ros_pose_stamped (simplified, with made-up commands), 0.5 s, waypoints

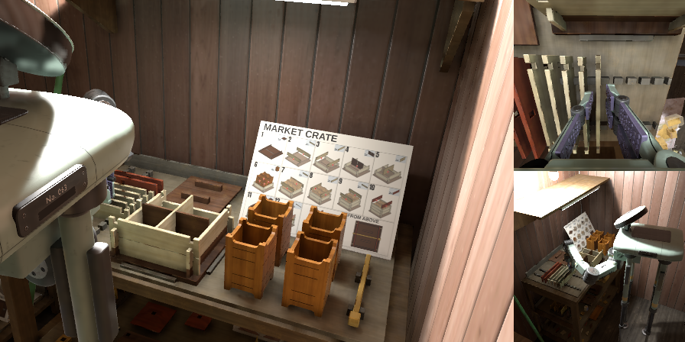R 588 101 96, 0 0 -100, -99 15 0, 21. Base. Camera -379 -470 663, 90 15 -41, 19 -98 6
pose: {position: {x: 0.5883, y: 0.1006, z: 0.0964}, orientation: {x: -0.651, y: 0.759, z: 0.002, w: 0.002}}
gripper: {position: 0.0215}
base: {forward: 0.0000, left: 0.0000, turn_left: 0.000}

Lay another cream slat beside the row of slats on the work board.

pose: {position: {x: 0.5380, y: 0.0184, z: 0.1588}, orientation: {x: -0.651, y: 0.759, z: 0.002, w: 0.001}}
base: {forward: -0.0002, left: -0.0001, turn_left: 0.000}
